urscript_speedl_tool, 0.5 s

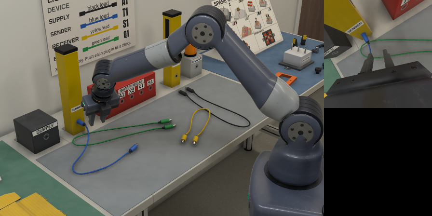R -219 778 1311, -22 91 36, 85 0 52, 31. Base. Camera 1660, 0 49 87, 100 1 0

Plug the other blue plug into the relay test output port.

speedl(in_tool([-0.056, 0.043, -0.026, -0.29, 0.04, 0.60]), a=5)
rq_move(184)
set_base([0.000, 0.000, 0.000])
